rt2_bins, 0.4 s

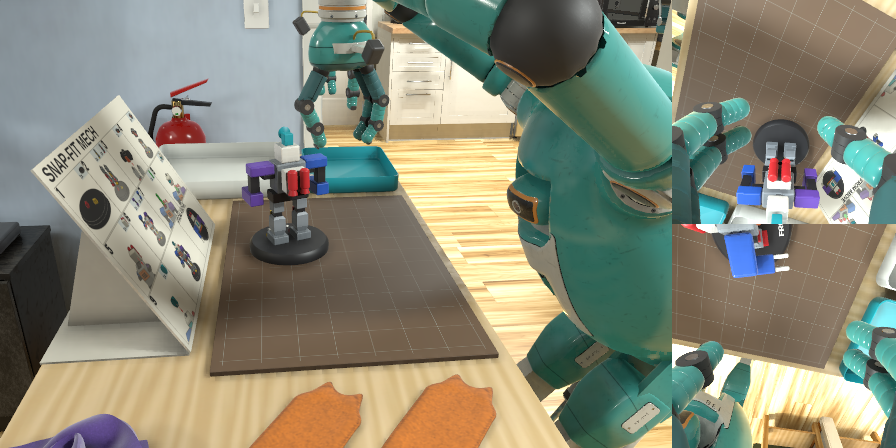R 482 -108 1103, 2 -5 -100, 40 -92 5, 90, tips 0 -54 145, 12 53 146, -12 53 147. L 484 154 1099, -1 -1 -100, 90 44 -2, 49, tips 0 34 145, 12 -33 147, -12 -33 147. Base. Camera 512 914 1302, -2 -91 -41, -100 2 1

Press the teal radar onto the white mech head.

0 94 97 128 128 128 128 73 128 128 128 128 128 128 128 128 128 128 128 128 128 128 128 155 128 128 128 128 128 128 128 128 128 128 128 128
